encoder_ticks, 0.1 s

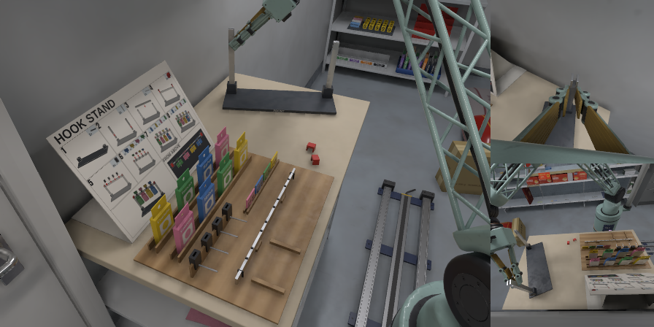R joints 53 47 67 50 62 -96, 828 -675 1065, 66 25 -71, 35 -94 0, 15. Torso joints 10. Base. Camera 293 426 1529, 31 -70 -64, -91 -42 1
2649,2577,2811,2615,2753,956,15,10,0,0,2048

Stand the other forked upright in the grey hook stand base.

2649,2579,2815,2618,2749,950,9,10,0,0,2048
